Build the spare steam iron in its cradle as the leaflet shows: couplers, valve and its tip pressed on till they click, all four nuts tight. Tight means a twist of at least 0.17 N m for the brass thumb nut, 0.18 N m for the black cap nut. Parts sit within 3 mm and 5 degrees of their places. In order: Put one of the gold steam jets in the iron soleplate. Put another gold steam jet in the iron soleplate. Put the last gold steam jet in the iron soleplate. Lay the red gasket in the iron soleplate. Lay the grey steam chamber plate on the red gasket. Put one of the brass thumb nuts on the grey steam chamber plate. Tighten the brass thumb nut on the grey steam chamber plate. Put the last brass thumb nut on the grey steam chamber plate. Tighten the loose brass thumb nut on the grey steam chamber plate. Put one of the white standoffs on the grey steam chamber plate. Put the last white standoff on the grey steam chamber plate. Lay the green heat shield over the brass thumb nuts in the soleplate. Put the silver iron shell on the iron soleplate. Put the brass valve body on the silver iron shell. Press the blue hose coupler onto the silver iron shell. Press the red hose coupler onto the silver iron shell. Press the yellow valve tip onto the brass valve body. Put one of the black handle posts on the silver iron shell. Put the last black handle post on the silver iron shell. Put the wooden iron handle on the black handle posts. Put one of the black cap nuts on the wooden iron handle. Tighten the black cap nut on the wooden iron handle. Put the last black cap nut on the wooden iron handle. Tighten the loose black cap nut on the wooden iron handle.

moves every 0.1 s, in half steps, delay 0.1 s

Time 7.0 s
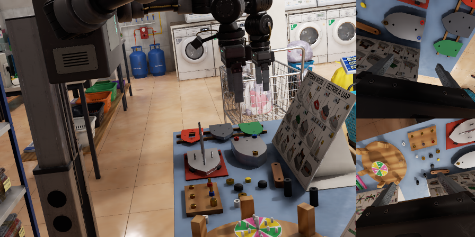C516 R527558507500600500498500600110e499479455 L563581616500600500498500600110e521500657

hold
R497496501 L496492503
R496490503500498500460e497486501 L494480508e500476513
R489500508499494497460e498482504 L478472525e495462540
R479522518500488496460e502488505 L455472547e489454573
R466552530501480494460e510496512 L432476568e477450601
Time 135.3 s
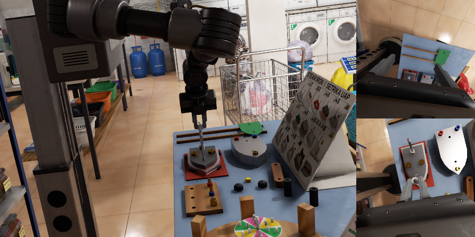C516 R503598576499591541600500501017e518516489 L499559684499600500600501502103e466474731

hold
R500506500
hold
hold
hold
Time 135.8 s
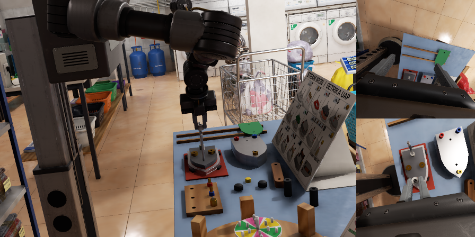C516 R504599578500591542600500501017e518518492 L499559684499600500600501502103e466474731

R500502500500500500490
R498506499
R497508501
R497510501
R500510500
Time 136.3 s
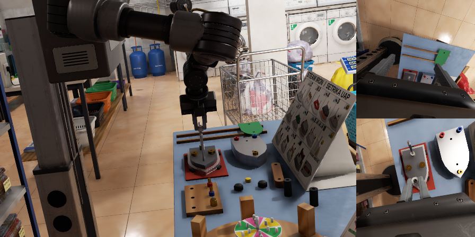C516 R503600578499591542600500501017e518519492 L499559684499600500600501502103e466474731

R501510498
R501508498
hold
hold
hold
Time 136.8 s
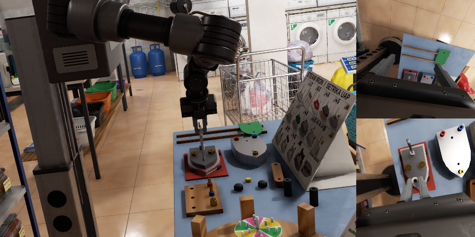C516 R504602578500591542600500501017e517520491 L499559684499600500600501502103e466474731

R500512500
R500526500
R500546500
R500558500
R500568500
R502568501e486542506
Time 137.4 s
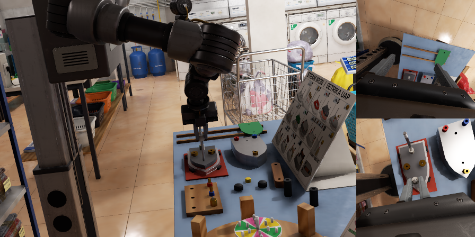C516 R504610578499591541600500501017e515526492 L499559684499600500600501502103e466474731

R502558501e487534507
R503548499
R501538498
R499530497
R499524497
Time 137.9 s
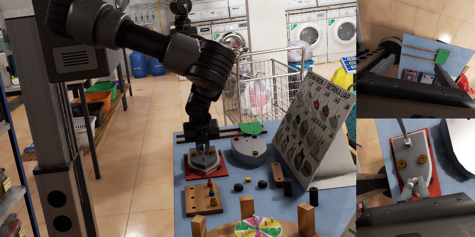C516 R504624579499591542600500501016e512535492 L499559684499600500600501502103e466474731

R499518497
hold
R499504497
hold
hold
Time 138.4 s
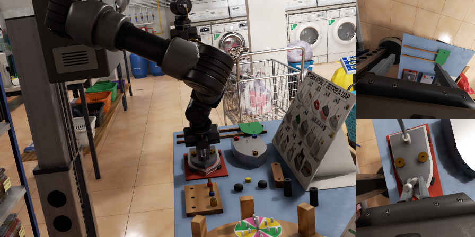C516 R503627578500591542600500501016e511537492 L499559684499600500600501502103e466474731

R500500500500500500500
hold
hold
hold
R500500500500500500515
R500500500500500500509
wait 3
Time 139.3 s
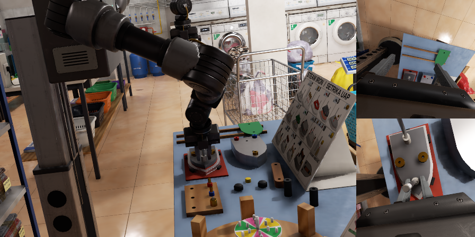C516 R504627578500591542600500501025e511537492 L499559684499600500600501502103e466474731

R499488497 L503494499
R499474493497500501500 L505488498
R501456476496500500500 L519504494
R501444455493500501500 L534530491
R501444424491500500500 L555560486
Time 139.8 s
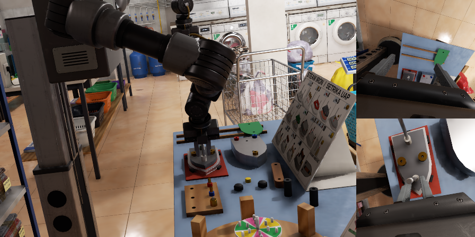C516 R503621575500591540600500501025e512534491 L501559683499600500600501502103e467473731

R502452402488500501500 L570576483
R502458388487500500500 L577588477
R500458385487500500500 L579592474e581538452
R499456386486498502500 L581590475e574548453
R499454386486498502500e472432424 L583588476e566562451
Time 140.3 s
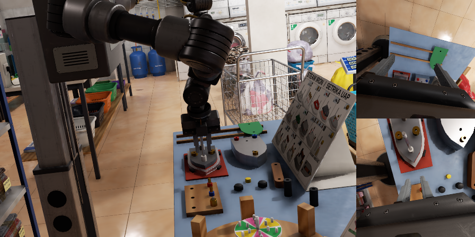C516 R503609551500595531600500501025e510520474 L519579678498600500600502502103e484480722

R499450386486500502500e467428424 L585588477
R499446389486500502500 L584588478499500497500
R498440393486500502500 L585588477
R498434395487500500500 L583588476
R498430400487500500500 L583586476
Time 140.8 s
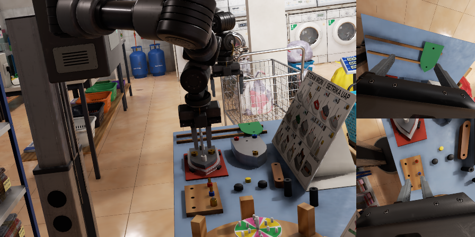C516 R503596524500598520600500501025e501504456 L539600673499600500600501502103e500495708

R499424402484500501500 L584586478
R500420410484500501500 L574580480
R501414412484500501500 L559574481
R500414414486500502500e441438462 L536558487
R499414416486500502500e439430466 L516540495
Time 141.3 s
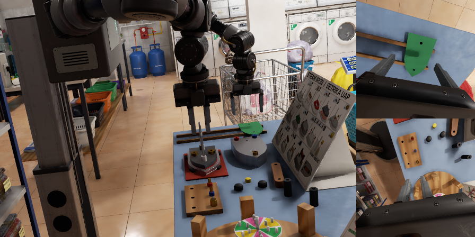C516 R503576501500600509600500501025e486489442 L556620667499600500600501502103e511512688

R498420422488498501500e440434473 L505522498
R497430433488498501500e450444483 L500508500
R499446450490500502500e463460485
R500466466e478476495
R502484483e491490500
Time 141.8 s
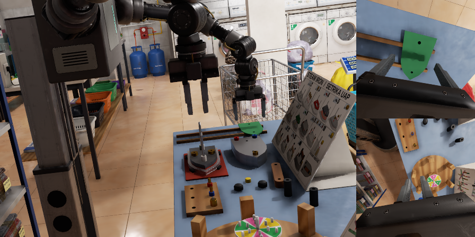C516 R502560485500600500600500501025e472475436 L557624667500600500600500502103e512516684

R501494494497500501500
hold
hold
R500500500
L500504500
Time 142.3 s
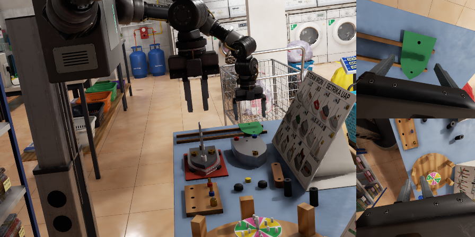C516 R502558484499600499600501501025e471474435 L557624667500600500600500502103e512516684

L500514500
L498530499
L501544498
L503548499
L502540501
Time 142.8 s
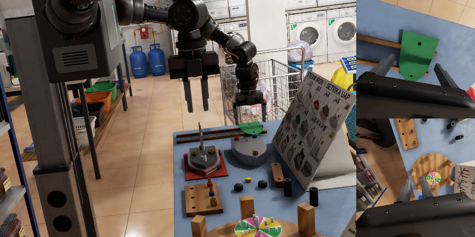C516 R502558484499600499600501501025e471474435 L557631667499600500600501502103e512520682

L500526500
L500512500
hold
hold
L500498500500500500475
hold
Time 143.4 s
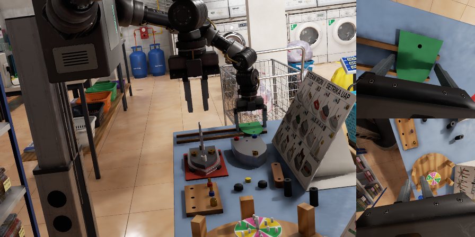C516 R502558484499600499600501501025e471474435 L558636667500600500600500502103e512525678

hold
hold
hold
hold
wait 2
L498484499
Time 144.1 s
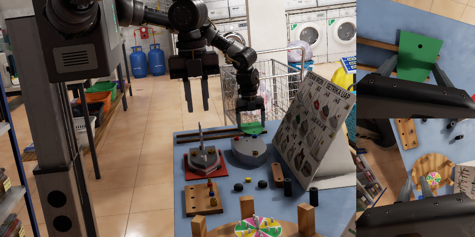C516 R502558484499600499600501501025e471474435 L558635667500600500600500502088e512525678

L496466495e503464520
L486446479
L469438459
L454436433
L443442418
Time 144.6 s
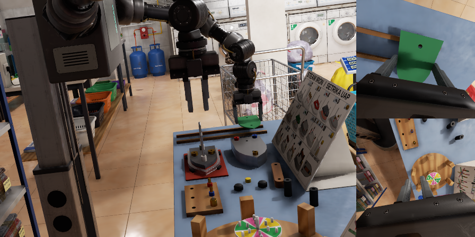C516 R502558484499600499600501501025e471474435 L554625661500600500600500502088e512517683

L436448410
L434450411
L433448408499502502500e512472481
L436450408e517474468
L432450406e520472461
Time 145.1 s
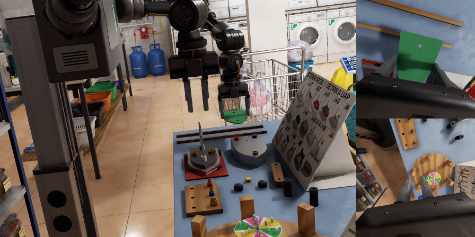C516 R502558484499600499600501501025e471474435 L538612640500600500600500501088e513509685

L431452407
L429450407
L430448405
L429452407
L431452407500502500500
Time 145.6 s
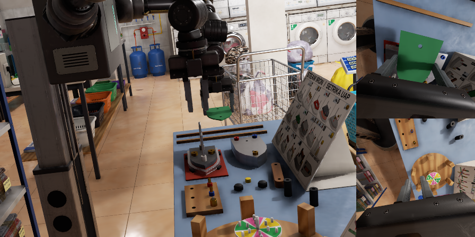C516 R502558484499600499600501501025e471474435 L521600617500600500600500501088e518504672

L435452412e518458406
Re502496501 L439454418e514446401
L449472433e506462415
L459500449
L476534472
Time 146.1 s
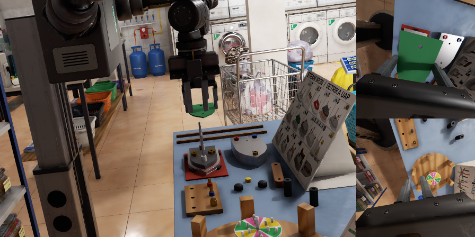C516 R502559483499600499600501501025e471474435 L506591597500600500600500500088e522495650

L490558488
L499558497
L500540500
L498520499
hold
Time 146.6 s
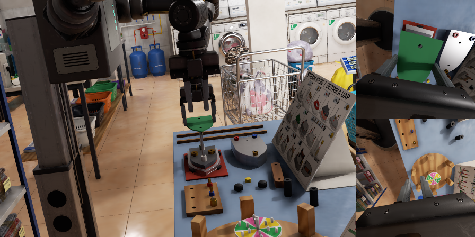C516 R502558484499600499600501501025e471474435 L504602595500600500600500500088e522504645

hold
hold
hold
hold
L499504502
L499508502
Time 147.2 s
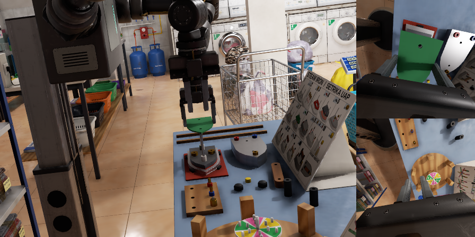C516 R502558484499600499600501501025e471474435 L504602594500600500600500500088e521505645

L499510502
L499510502
L499510502
L500508500
hold
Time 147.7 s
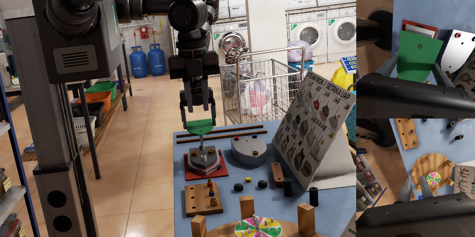C516 R502558484499600499600501501025e471474435 L503604595500600500600500500088e521507645

hold
hold
L500512500
L500528500
L499550502
L501560503e491544495
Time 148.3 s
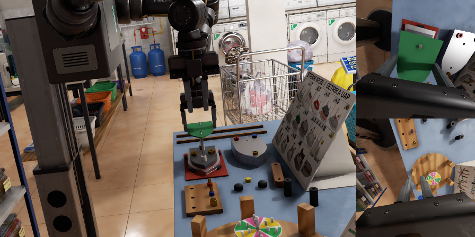C516 R502558483499600499600501501025e471474435 L504607595500600500600500500088e521509645

L501564503e491542495
L502556501
L500546500
L500534500
L500524500
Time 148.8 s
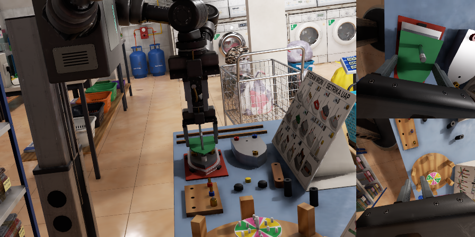C516 R502559483499600499600501501025e471474435 L504622595500600500600500500088e519520644

L500518500
L500510500
hold
hold
hold
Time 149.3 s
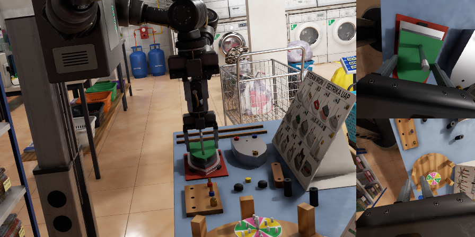C516 R502558484499600499600501501025e471474435 L504625595500600500600500500088e518522644

L500500500
hold
hold
hold
hold
L500500500500500500514
L500500500500500500510
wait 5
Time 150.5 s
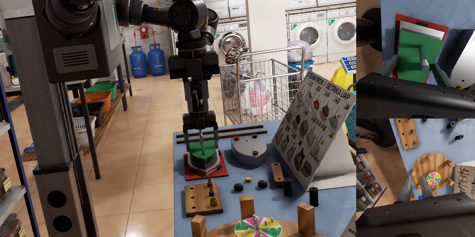C516 R502558484499600499600501501025e471474435 L504625595500600500600500500088e518522644

hold
L500492500
L503480499
L514466498
L533456497
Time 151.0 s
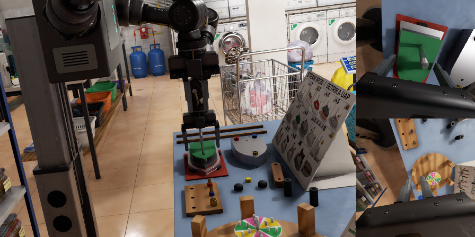C516 R502558484499600499600501501025e471474435 L504624595500600500600500500098e518521644

L560460493500498500511
L589472486500496500500
L606484483e505474478
L614486481500496500500e503476468
L613486482
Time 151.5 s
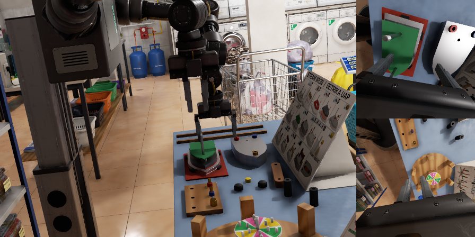C516 R502558484499600499600501501025e471474435 L520616592500600500600500502109e520513643

L605486485500496500500
L588494487
L566504490
L541514495
L520520497
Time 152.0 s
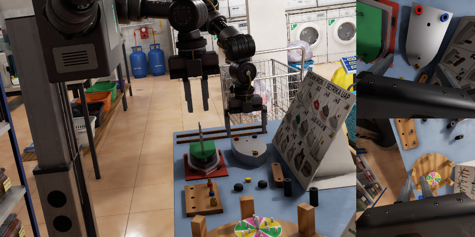C516 R502558483499600499600501501025e471474435 L544614588499600500600501504109e519512633

L505518498
hold
hold
hold
hold
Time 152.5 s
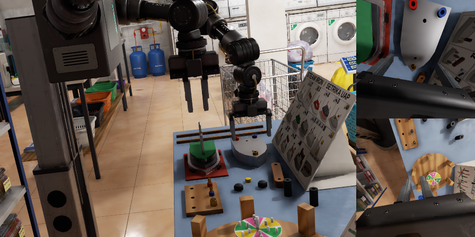C516 R502558484499600499600501501025e471474435 L546617587499600500600501504109e518514631

L501512503
L501528503
L499550502
L500564500
L498562504
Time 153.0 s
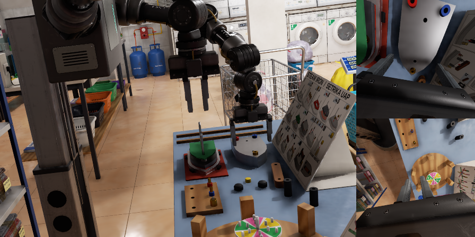C516 R502558484499600499600501501025e471474435 L546624588499600500600501504109e517518629

L496548507
L498528517
L498512526
L499502531
L499500531e508488531
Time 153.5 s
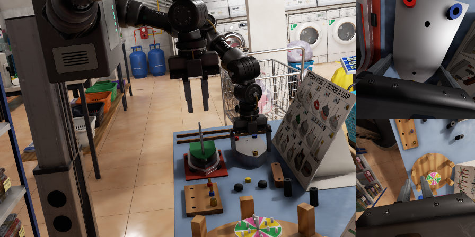C516 R502558483499600499600501501025e471474435 L546632591500600500600500504110e515526629

L498500533500498500500
L498498530
L499498527
L501498521
hold
